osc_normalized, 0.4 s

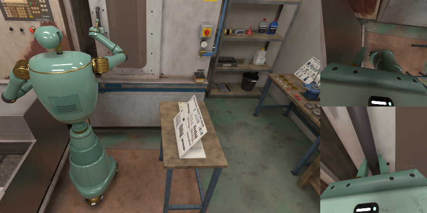R 614 -243 1471, 98 -20 -9, -20 -98 0, 27. L 321 185 1037, 32 -10 -94, -31 -95 -1, 46. Base. Camera -1281 -349 1991, 77 -20 -61, -22 -97 3

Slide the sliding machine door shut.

[0.044, 0.275, 0.000, 0.000, 0.000, 0.000, 0.70, 0.000, 0.000, 0.000, 0.000, 0.000, 0.000, 0.17, 0.000, 0.000, 0.000]
